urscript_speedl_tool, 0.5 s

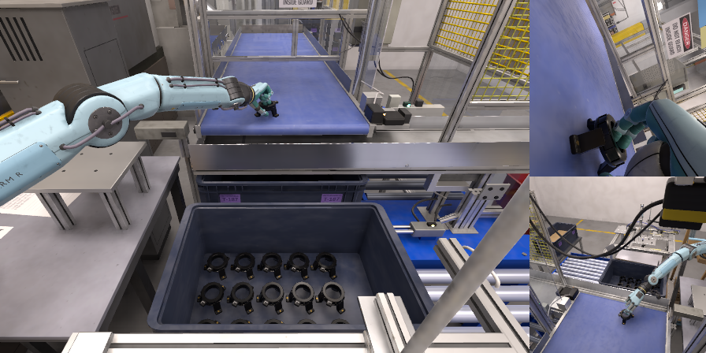R 2 380 950, 53 77 34, 7 -45 89, 36, tips 15 21 125, 24 72 125, 7 72 125, -10 40 66, -22 39 59. Camera 804, 0 59 81, 100 1 0

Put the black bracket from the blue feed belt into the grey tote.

speedl(in_tool([0.003, -0.002, 0.001, 0.00, 0.01, 0.01]), a=5)
rq_move(160)
set_thumb([0.000, 0.000, 0.000])
set_index([0.000, 0.000, 0.000])
set_middle([0.000, 0.000, 0.000])
set_ring([0.000, 0.000, 0.000])
set_little([0.000, 0.000, 0.000])
